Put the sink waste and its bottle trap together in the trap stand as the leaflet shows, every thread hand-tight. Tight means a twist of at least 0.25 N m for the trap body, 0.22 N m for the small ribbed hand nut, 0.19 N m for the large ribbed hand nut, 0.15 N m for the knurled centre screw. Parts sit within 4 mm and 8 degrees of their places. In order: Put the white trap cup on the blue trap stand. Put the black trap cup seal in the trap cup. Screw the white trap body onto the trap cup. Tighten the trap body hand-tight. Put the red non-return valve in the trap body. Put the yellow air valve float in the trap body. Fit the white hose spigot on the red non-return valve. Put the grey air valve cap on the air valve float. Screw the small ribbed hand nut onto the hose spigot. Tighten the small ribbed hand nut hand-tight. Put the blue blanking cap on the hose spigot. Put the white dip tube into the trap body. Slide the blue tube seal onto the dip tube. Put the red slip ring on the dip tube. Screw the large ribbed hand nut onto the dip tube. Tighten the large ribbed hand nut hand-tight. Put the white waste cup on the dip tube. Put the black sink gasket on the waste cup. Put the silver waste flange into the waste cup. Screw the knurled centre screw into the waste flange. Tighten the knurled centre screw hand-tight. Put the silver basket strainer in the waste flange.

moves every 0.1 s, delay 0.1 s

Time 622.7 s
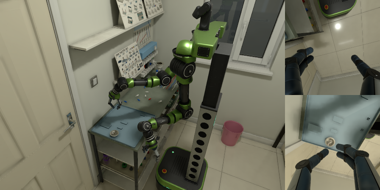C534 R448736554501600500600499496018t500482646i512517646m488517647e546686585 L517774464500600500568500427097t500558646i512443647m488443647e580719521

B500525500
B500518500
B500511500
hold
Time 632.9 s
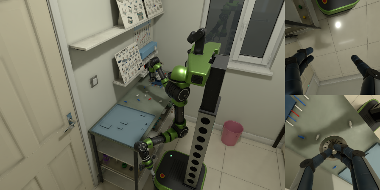C534 R529743691500600497532497405002t500491645i512511646m488509647e579746629 L512808453500600500568500427097t500558646i512443647m488443647e574754510

R531476589499517499500
R530476589499516499500
R529475590500515499500
R529475590500514499500
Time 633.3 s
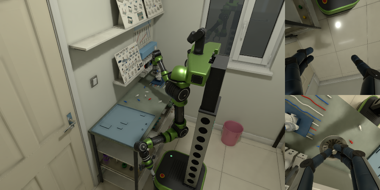C534 R537737715501600495515495401002t500491645i512511646m488509647e577736647 L512808453500600500568500427097t500558646i512443647m488443647e574754510

R529475589500513499500
R529475589500512499500
R528475588500512499500 L501500499
R528477586500511499500
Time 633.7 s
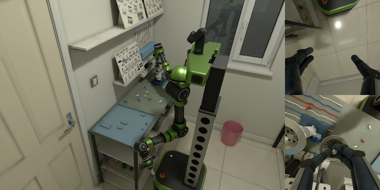C534 R547728747501600493499493400002t500491645i512511646m488509647e577720665 L512808453500600500568500427097t500558646i512443647m488443647e574754510

R526479582500510499500
R523489568501507499500
R516503546501505500500
R510511525
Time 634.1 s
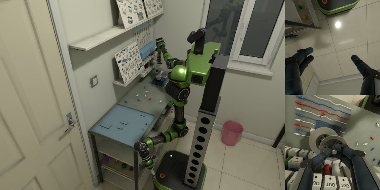C534 R555724772502600491489491401002t500491645i512511646m488509646e579697681 L512808454500600500568500427097t500558646i512443647m488443647e574754510

R504510511
hold
Rt500503499m500497499
hold
